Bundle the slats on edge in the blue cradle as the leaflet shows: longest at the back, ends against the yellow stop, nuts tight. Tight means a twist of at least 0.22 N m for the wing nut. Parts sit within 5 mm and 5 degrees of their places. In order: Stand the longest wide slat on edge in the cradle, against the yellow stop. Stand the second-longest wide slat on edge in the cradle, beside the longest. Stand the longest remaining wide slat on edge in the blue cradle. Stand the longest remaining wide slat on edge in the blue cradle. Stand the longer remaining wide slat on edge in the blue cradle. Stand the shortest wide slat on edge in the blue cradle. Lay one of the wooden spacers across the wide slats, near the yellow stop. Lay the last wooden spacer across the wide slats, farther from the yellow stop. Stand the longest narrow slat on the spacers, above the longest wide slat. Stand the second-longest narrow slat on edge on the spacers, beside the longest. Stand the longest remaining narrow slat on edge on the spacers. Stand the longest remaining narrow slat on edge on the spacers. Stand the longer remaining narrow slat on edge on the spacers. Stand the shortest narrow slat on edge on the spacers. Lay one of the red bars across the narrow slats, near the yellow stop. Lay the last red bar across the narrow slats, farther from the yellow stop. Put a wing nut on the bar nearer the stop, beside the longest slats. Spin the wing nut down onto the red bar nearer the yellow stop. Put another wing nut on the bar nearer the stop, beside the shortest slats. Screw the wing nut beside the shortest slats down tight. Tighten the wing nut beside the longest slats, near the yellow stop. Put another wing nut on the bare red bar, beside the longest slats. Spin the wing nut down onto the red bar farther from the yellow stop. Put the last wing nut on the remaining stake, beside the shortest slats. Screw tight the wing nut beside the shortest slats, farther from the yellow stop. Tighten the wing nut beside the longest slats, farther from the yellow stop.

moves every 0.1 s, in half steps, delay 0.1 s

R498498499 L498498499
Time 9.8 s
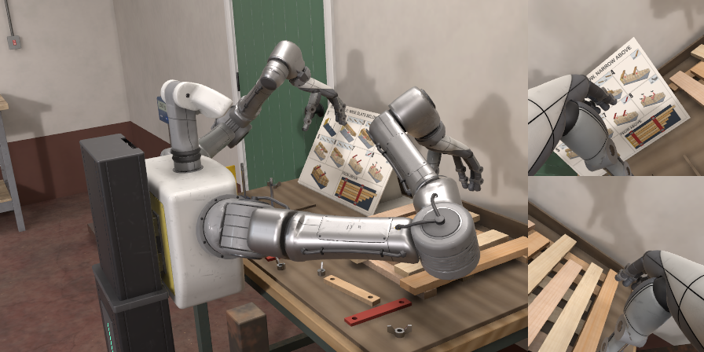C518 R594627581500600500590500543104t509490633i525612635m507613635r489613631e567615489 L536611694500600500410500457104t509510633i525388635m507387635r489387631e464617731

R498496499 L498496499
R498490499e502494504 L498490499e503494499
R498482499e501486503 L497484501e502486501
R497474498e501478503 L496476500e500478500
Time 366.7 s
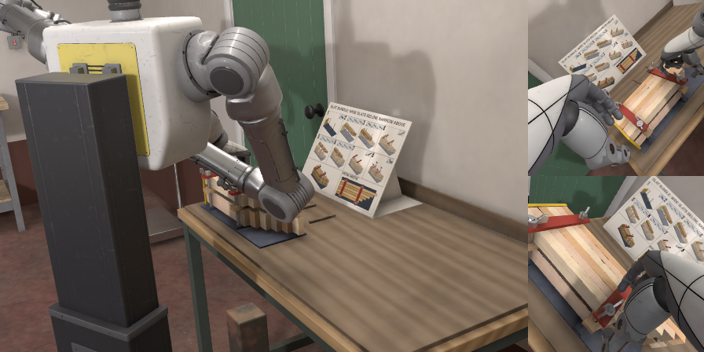C518 R469641669500600500566500575040t513512628i516590630m507547580r489543571e507624588 L422604713502599490401500486040t514477635i524421636m506421635r489421632e327515680

R529496513500436500500t500501500e591474486
R532498513500428500500t500501500e589474478
R532496513501426503500e587468477
R528498512501424503500
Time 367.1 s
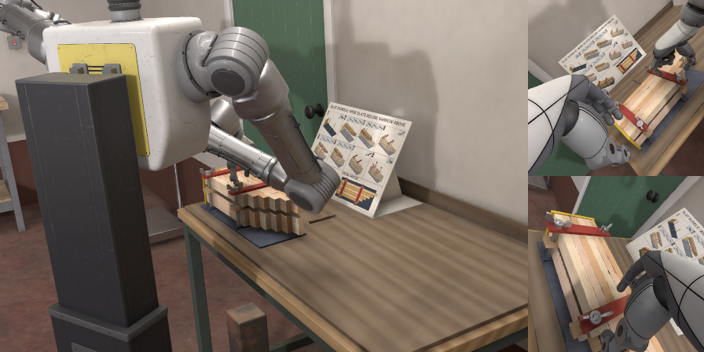C518 R475641672501600500525500597040t513512629i516590630m507547580r489543571e525618584 L423604713502600490401500486040t514477635i524421636m506421635r489421632e327515681

R528498512502424501500
R528498512502424501500
R528496512501424503500
R528498512500426504500
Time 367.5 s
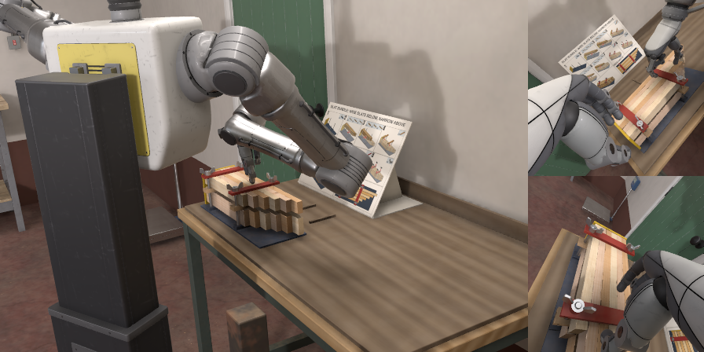C518 R480641675502600500472500596040t513512629i516590630m507547580r489543571e543606584 L423604713502600490401500486040t514477635i524421636m506421635r489421632e327515680

R529498511501426503500
R527498510501424503500
R528496512499424502500
R528496515499426502500
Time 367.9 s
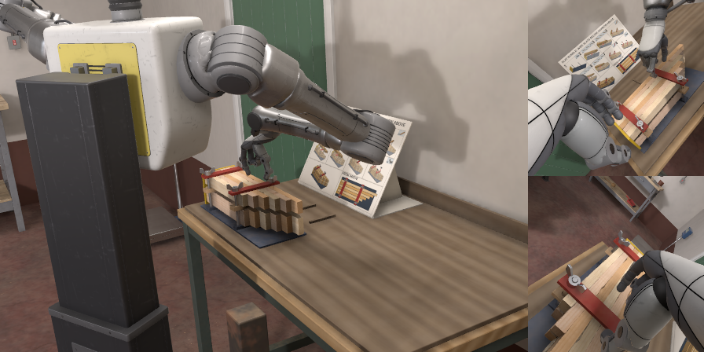C518 R485641678501600501426500567040t513512629i516590630m507547580r489543571e554588591 L423604713502600490401500486040t514477635i524421636m506421635r489421632e327515680

R531496515499426502500
R531496515499426502500
R527494514499432502500
R523496512499442502500
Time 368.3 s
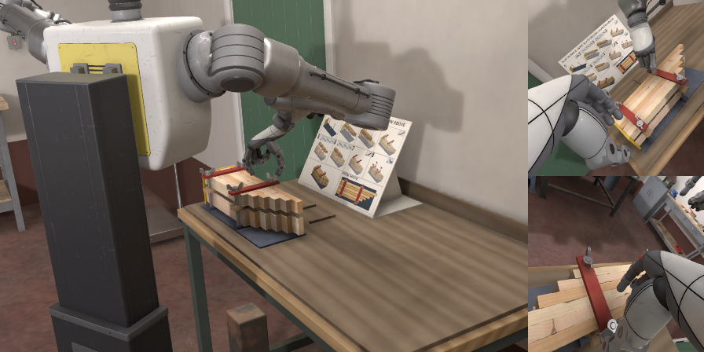C518 R491641682501600501402501521040t513512629i516590630m507547580r489543571e552577602 L423604713502600490401500486040t514477635i524421636m506421635r489421632e327515680

R519496507497456501500
R512498503497472501500
R507498500500486500500
hold
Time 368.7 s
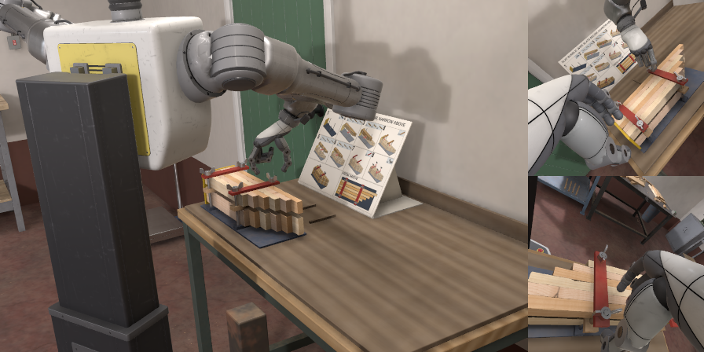C518 R494641684499600500400499493040t513512629i516590630m507547580r489543571e548575607 L423604714502599490401500486040t514477635i524421636m506421635r489421632e327515680

hold
hold
hold
hold
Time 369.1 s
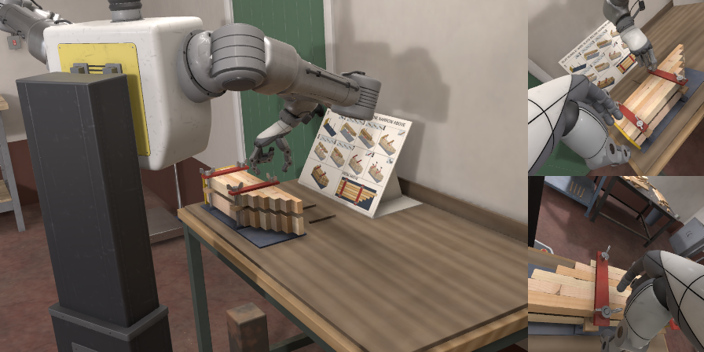C518 R495641684500600501400500492040t513512629i516590630m507547580r489543571e548575608 L423604713502600490401500486040t514477635i524421636m506421635r489421632e327515680

hold
R500498500
hold
hold
hold
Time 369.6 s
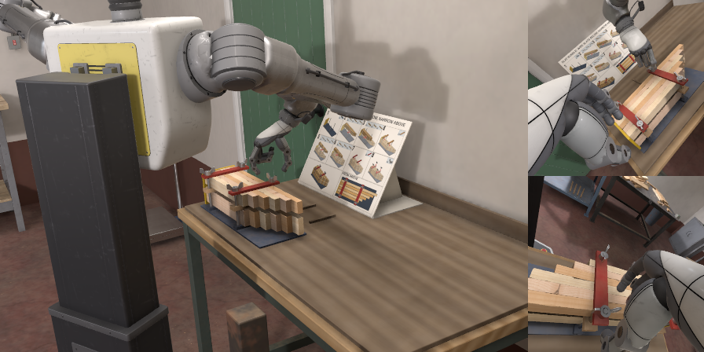C518 R495640684500600501400500492040t513512629i516590630m507547580r489543571e547575608 L423604713502599490401500486040t514477635i524421636m506421635r489421632e327515680

R500508496498500499500t501503497i500496497
R501516494t502507493i501493493
R501520494t502510494i501490494
R500518496t502510496i501490497
R498516496t502508498i501490499
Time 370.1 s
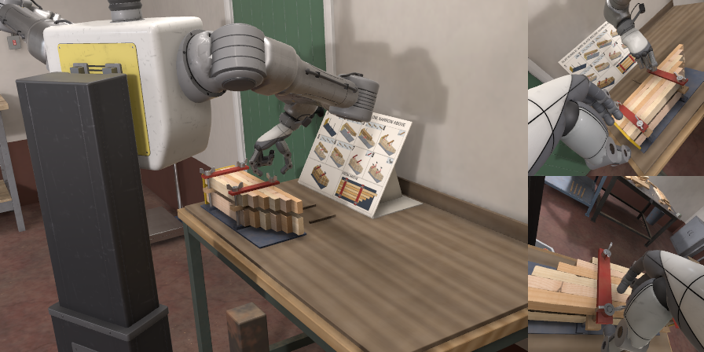C518 R495644684500600500400500492028t515520623i517581624m507547580r489543571e546577608 L423604713502599490401500486040t514477635i524421636m506421635r489421632e327515680

R499512497t501505499i500494499
R500510496i500494500
R500506496500504500500t500503500i500496500
R500502496500516500500
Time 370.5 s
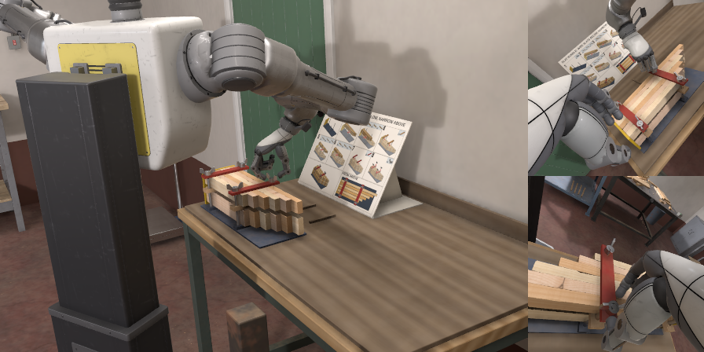C518 R495647684500600500400500493017t516526622i518572624m507547580r489543571e546579608 L423604713502599490401500486040t514477635i524421636m506421635r489421632e327515680

R502500497500532500500t500504500
R502500497501548498500t501504500i500499500
R502500497503560499500t500505499i501494498m500500499r500500499
R500498496502566501500t500501500i500499500m500500501r500499500
